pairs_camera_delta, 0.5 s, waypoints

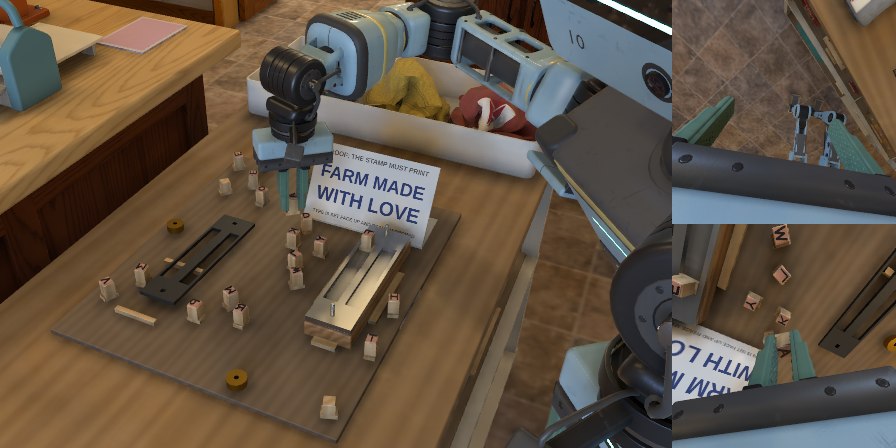R -67 -36 1134, -4 80 59, -96 14 -26, 15. L 159 192 432, -2 81 59, -23 -58 78, 110. Base. Camera 737, 2 -81 -59

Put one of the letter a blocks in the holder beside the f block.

R: position x=+92 y=+26 z=-63 rotation rx=-0.8 ry=+28.6 rz=+23.9 grip=-6 | L: position x=+0 y=+0 z=+0 | base forward=+0 left=+0 turn_left=+0.0
